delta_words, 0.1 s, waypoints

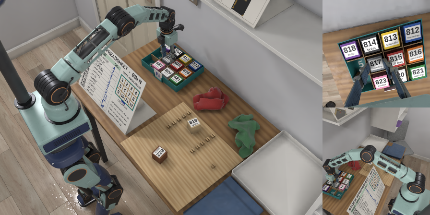R -19 1384 1367, 1 100 0, 68 0 -74, 48. Base. Camera 2251, -3 80 60, 100 4 0

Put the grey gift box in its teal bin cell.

R right 0 tipaway 0 open 14 B500499500
